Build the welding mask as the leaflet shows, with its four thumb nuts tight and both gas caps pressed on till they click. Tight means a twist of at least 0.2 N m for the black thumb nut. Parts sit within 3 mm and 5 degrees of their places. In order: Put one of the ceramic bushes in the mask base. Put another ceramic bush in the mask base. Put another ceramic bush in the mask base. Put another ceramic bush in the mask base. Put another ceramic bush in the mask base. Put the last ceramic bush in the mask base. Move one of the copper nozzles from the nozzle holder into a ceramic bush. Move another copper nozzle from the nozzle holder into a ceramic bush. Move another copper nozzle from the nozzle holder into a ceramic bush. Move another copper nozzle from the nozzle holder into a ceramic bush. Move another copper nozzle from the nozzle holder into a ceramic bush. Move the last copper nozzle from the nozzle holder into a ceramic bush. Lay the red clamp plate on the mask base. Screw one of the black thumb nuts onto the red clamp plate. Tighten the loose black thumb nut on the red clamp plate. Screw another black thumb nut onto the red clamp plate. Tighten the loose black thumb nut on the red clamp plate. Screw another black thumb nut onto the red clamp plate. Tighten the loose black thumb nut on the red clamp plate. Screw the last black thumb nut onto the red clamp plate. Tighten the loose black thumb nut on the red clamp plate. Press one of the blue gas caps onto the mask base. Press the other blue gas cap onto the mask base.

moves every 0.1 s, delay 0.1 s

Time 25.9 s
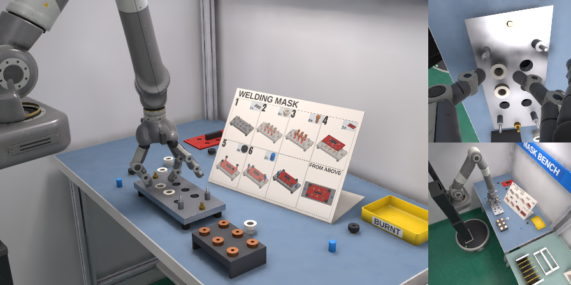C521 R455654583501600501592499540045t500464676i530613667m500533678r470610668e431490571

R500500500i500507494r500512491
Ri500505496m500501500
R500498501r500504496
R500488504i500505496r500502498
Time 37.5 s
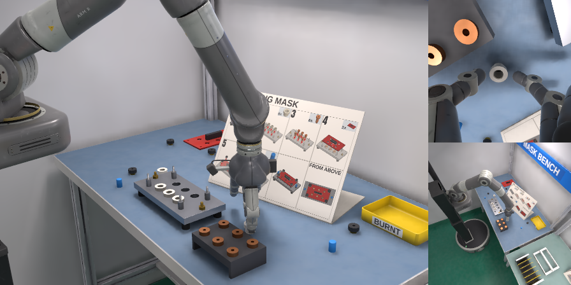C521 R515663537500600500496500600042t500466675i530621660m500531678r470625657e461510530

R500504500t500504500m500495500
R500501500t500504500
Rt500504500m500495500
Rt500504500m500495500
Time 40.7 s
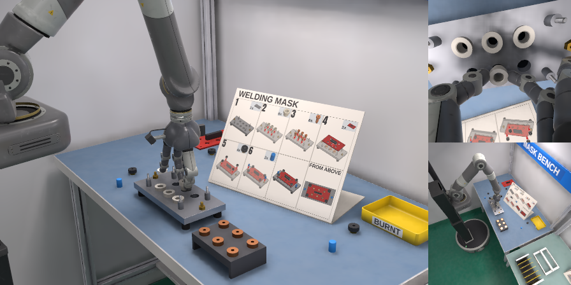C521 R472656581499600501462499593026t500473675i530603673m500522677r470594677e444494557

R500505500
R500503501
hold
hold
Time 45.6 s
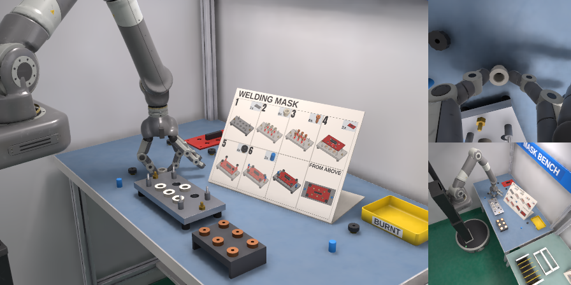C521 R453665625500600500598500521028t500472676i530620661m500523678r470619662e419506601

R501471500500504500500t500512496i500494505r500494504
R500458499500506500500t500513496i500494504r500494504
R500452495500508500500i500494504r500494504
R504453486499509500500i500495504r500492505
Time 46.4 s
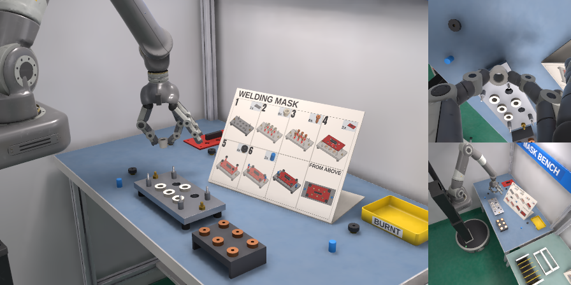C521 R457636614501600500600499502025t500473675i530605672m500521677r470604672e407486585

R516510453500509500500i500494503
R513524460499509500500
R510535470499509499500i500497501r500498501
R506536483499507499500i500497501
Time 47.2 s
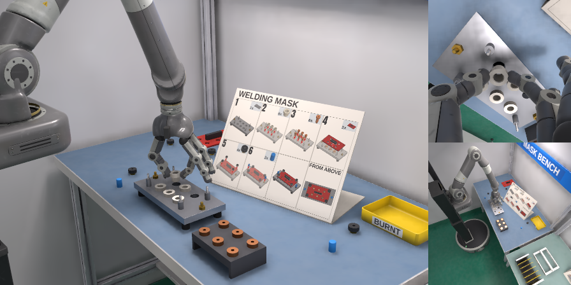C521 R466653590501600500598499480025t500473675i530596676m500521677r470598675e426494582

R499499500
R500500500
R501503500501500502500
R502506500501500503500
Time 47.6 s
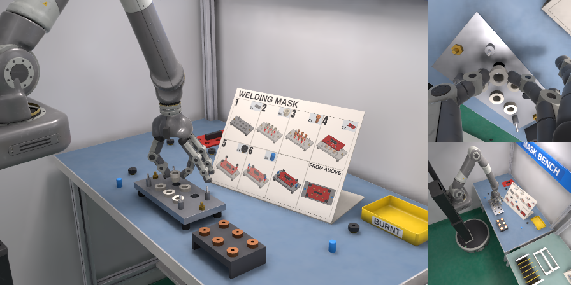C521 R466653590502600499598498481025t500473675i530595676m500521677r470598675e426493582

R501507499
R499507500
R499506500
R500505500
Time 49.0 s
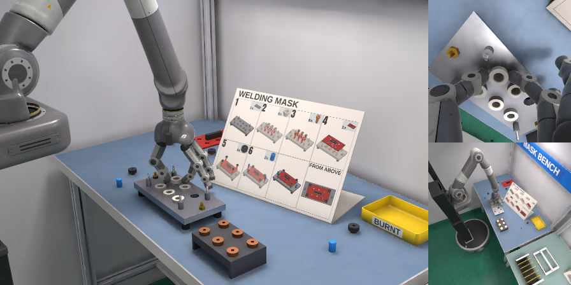C521 R466657590499600500598501481030t500471676i530595676m500524678r470599675e430497582

R500495500t500491500i500514493m500511500r500512492
R500493500t500494500i500520489m500510500r500515491
R500492500i500522486r500516490
R500494500t500498500i500516489r500516489
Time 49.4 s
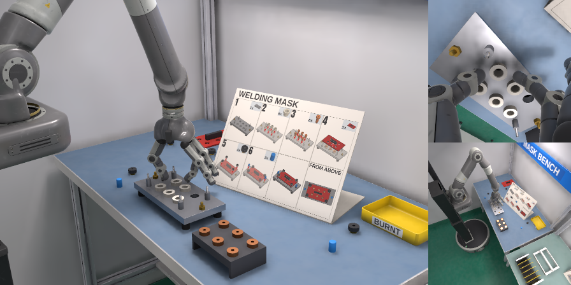C521 R466655590499600500598501481046t500464676i530609669m500533678r470610668e429495581

Ri500511491r500511491
Ri500507494r500508493
hold
R500498499r500503498
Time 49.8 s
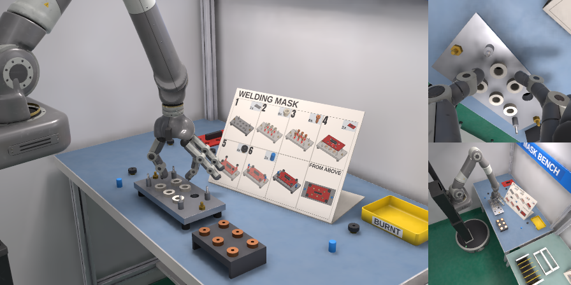C521 R466654590499600500598501481048t500463676i530623658m500535678r470623659e428494581

R500486499500502500500
R499471500501503499500
R499457500501504498500
R500449500501505498500r500502498
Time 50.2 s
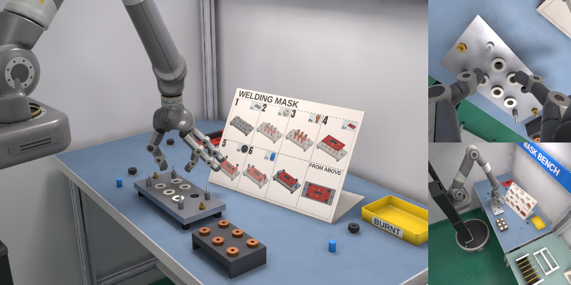C521 R466645590500600501597500478048t500463676i530624657m500535678r470623658e423490579

R500446500501506499500
R500446500501506499500
R500447500501505499500
R500447501500505498500
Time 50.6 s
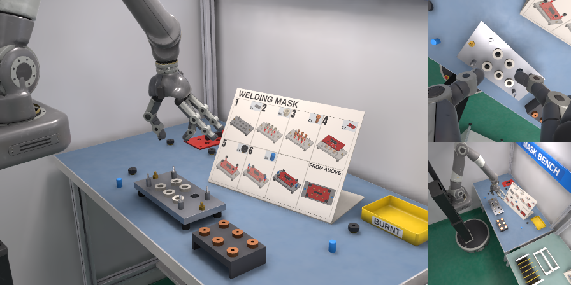C521 R466621590504600504595498469049t500463676i530624657m500535678r470623658e406477568

R503447504500506498500
R508450510501506499500
R517458521501505499500
R525469531501505499500
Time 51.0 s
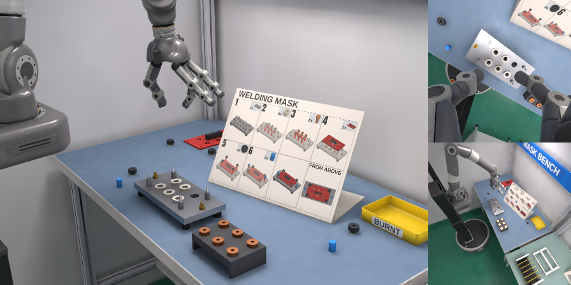C521 R468599593507600506592496461049t500463676i530624657m500535678r470623658e395470553

R531481539501505499500
R533489543501506498500e513513538
R533495543502506498500
R533499543502505498500
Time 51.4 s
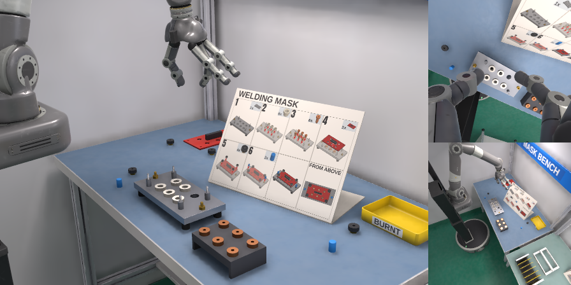C521 R481591611510599507588495453049t500463676i530624657m500535678r470623658e397473563

R534500542503505498500
R534500543503505497500
R534500542503505497500
R533500542503506497500
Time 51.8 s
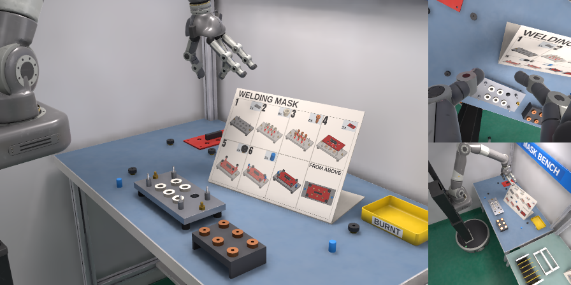C521 R495591630513599509584494446049t500463676i530624657m500535678r470623658e405482579

R534500542503506497500
R534501543503505497500
R534502543503505498500
R534503542503505498500
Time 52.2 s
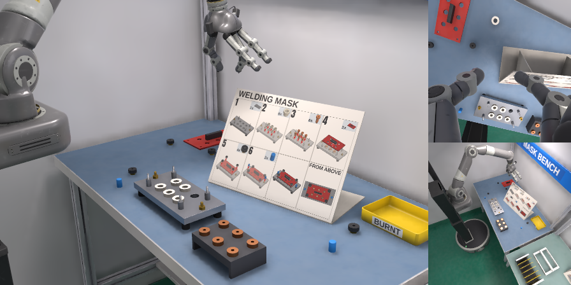C521 R508591650516598510579494439049t500463676i530624657m500535678r470623658e414495592

R534507541504505497500
R533514540504506497500
R528526534504506497500
R523538527504505497500
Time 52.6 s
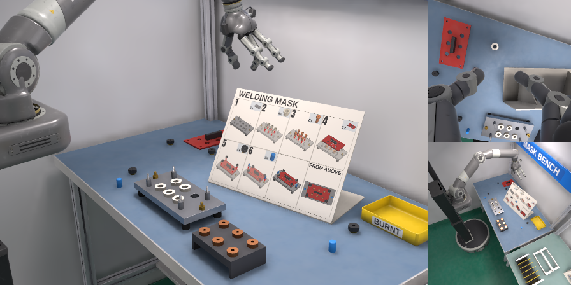C521 R522595668519597512573494432049t500463676i530624657m500535678r470623658e427514602

R514547516504505497500
R506552506504505498500
R501554502504505498500
R500554500504506497500
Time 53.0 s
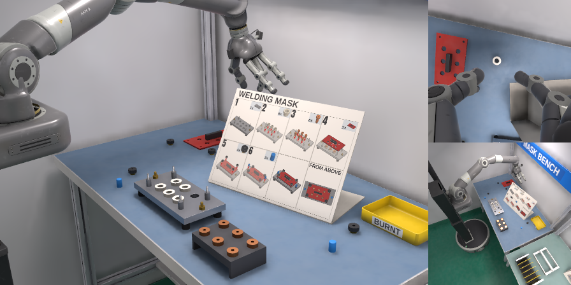C521 R526617675522596515568496426049t500463676i530624657m500535678r470623658e433529607

R500554499503506497500
R500555498503506498500
R500555499504505498500
R501553499503505498500
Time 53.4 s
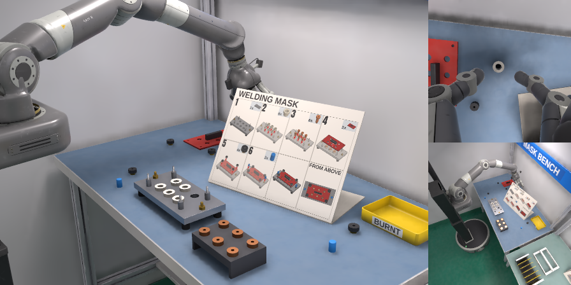C521 R526641675525595517561498421049t500463676i530624657m500535678r470623658e433537610

R500544499503504498500
R500534499502503498500
R500518499501502499500
hold
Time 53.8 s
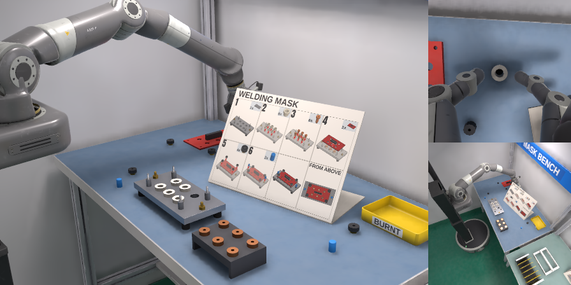C521 R526658675528594518556499417049t500463676i530624657m500535678r470623658e434547612

hold
hold
R501509499t500504500m500496500r500502498
R502517499t500505500
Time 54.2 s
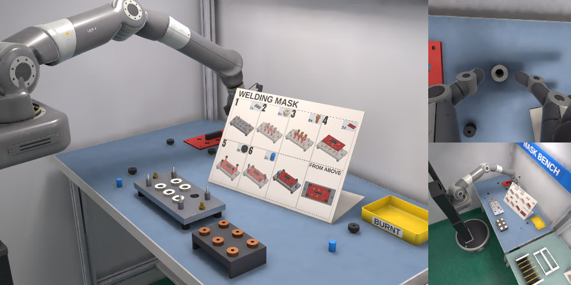C521 R526659675528594519556500417048t500463676i530624657m500535678r470623658e434548612

R502517499m500496500
R501511499501500499500t500505500m500496500r500502498
R500505499t500504500m500496500
R499502500t500504500m500496500
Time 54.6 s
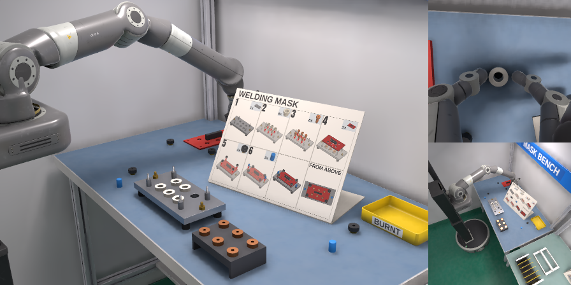C521 R527665674529594519556500417038t500468676i530624657m500530678r470622659e436553612

Rt500504500m500496500
R500500500t500504500m500496500
R500499499t500504500m500496500
R500498499t500504500m500496500
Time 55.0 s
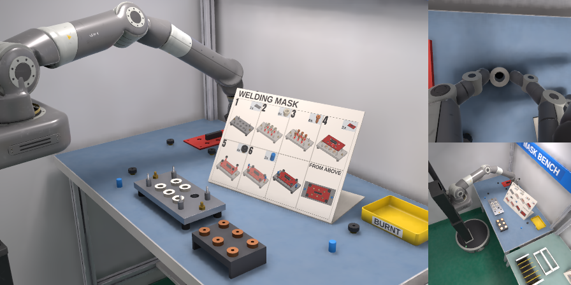C521 R527665674529594520556500417030t500472676i530624657m500525678r470622660e435553612

R500494500t500501499m500497499
R500490500t500506498i500496504m500489497r500500499
R500486500t500511496i500493506m500482493r500496503
R500484500t500513496i500493506m500481493r500493506
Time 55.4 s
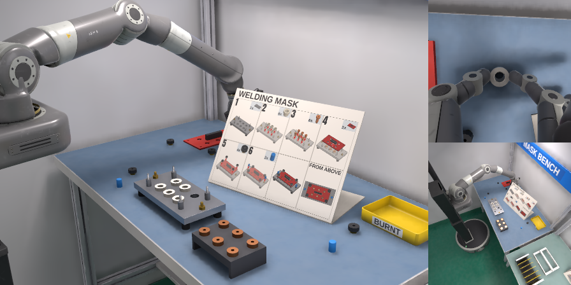C521 R527662674529594520556500417027t500474675i530623659m500524678r470620661e435551612

R500489500t500514496i500492506m500481493r500493505
Ri500492506r500495503
Ri500492506r500496503
Ri500492505r500493504
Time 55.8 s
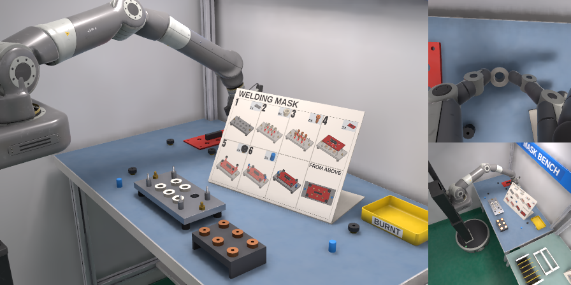C521 R527659674529594520556500417025t500475675i530613666m500523677r470610668e434548612

R500497500500499500500i500492505r500493504
R500485500498496501500i500492505r500496502
R500471500497492501500i500492504r500495502
R501457500496488501500r500495503e499479495
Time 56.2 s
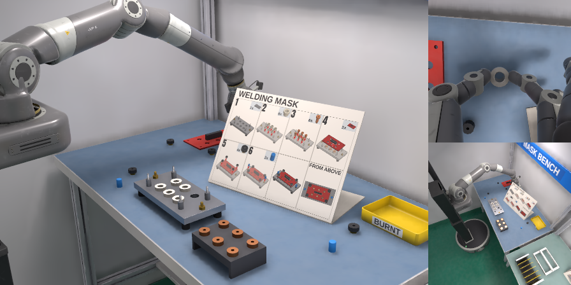C521 R527654674527594519560499420025t500475675i530604672m500523677r470604672e435546611

R501449499495485502500i500496502r500494503e499478493
R500446500495484502500i500495502r500495503e502477490
R501445500496484502500e504480489
R500445500496484502500e506484490
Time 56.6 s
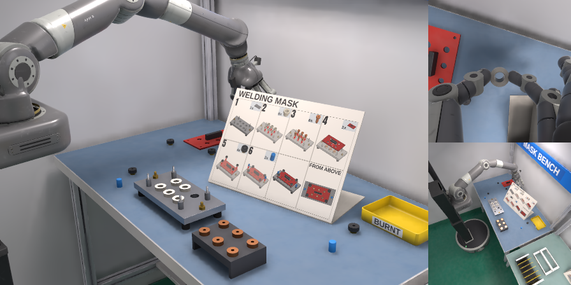C521 R527632674522596519576495435025t500475675i530597675m500523677r470598675e435536608

R500445500496484502500
R500445500496484502500
R499447497496484503500
R494451487496484503500
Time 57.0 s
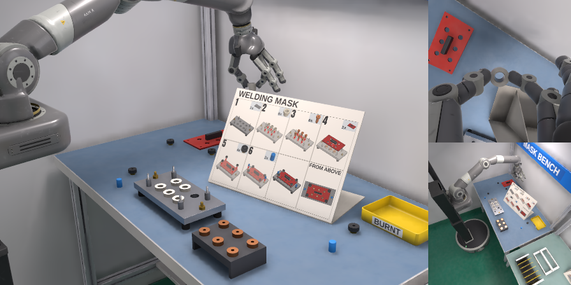C521 R527608674516597518590493456025t500475675i530595676m500523677r470596676e437529603

R488457476497484503500
R483467464497484502500
R478479456497484502500
R476490454498484503500
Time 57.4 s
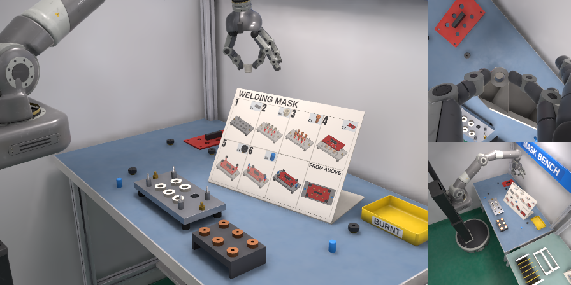C521 R521592661509598516598494480025t500475675i530595676m500523677r470596676e435515597

R476495452498483503500
R475498451497483503500
R475499451498484503500
R475500452498484503500
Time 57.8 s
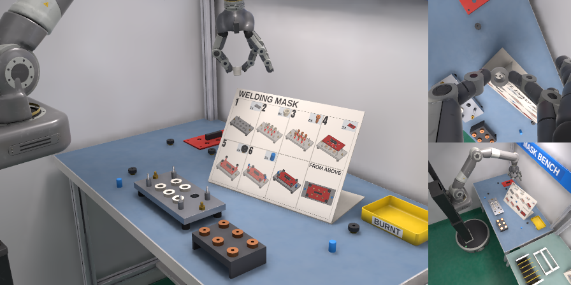C521 R512590640503599515600497505025t500475675i530595676m500523677r470596676e427496585

R476500452498484503500
R476500451499484503500
R476500451499484503500
R476500452499483504500
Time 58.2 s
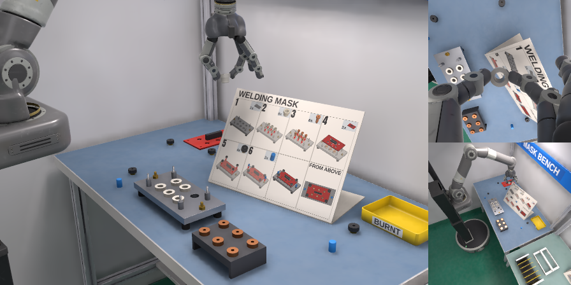C521 R502590618496599514596499529025t500475675i530595676m500523677r470596676e422485571

R476501452499483504500
R476501451500484503500
R476501451501484503500
R476504452500484503500
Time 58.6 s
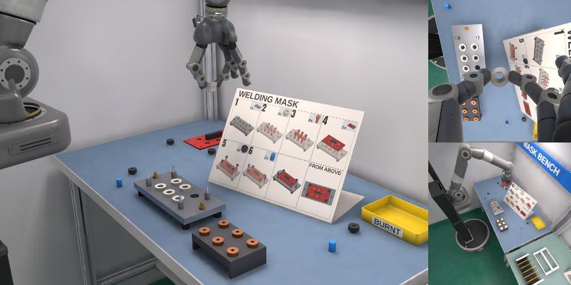C521 R492590596489599513585502552025t500475675i530595676m500523677r470596676e417478559

R477510453500484503500
R479519456501484504500
R481528461501484504500
R488540473502484503500
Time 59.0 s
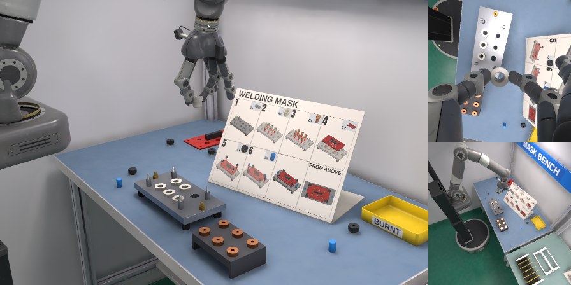C521 R483596576482598511570504572025t500475675i530595676m500523677r470596676e414474551

R494548486502484503500e529515509
R498553495502484503500
R500554499502484502500
R500553499503485502500
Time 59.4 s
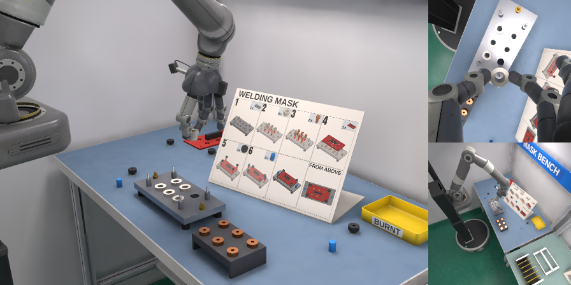C521 R480618571475596509549504587025t500475675i530595676m500523677r470596676e426480553

R500553500504485502500
R501553500504485502500
R501551500504485502500
R501544500504488501500
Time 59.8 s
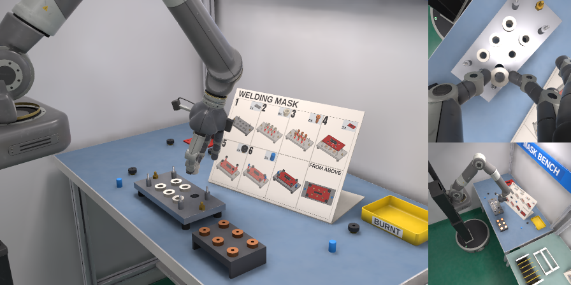C521 R480641570468594507527502596025t500475675i530595676m500523677r470596676e443494557

R501533500503492500500
R500517500502496500500
hold
R500499500500500499500
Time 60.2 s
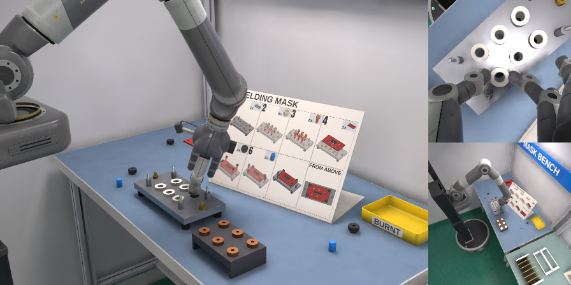C521 R481653570465593507516498599025t500475675i530595676m500523677r470596676e453504557

hold
R500500500
R499503500499500499500
R498505499499500498500
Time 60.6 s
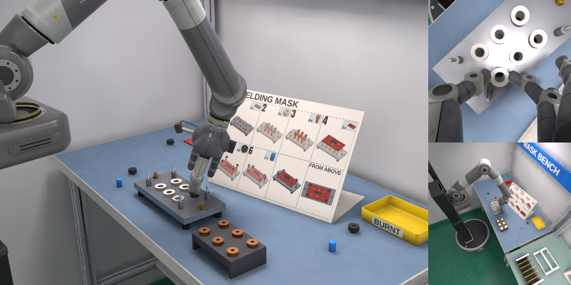C521 R481653570466594507516498599025t500475675i530595676m500523677r470596676e453504557

R498506500
R500507500
R501507500
R500505500
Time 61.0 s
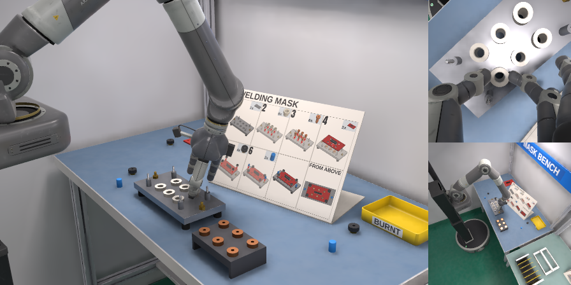C521 R480656570468594506516499599025t500475675i530595676m500523677r470596676e454505558

R499503500
hold
hold
Rt500506498m500490497
R499501500t500501500m500499500
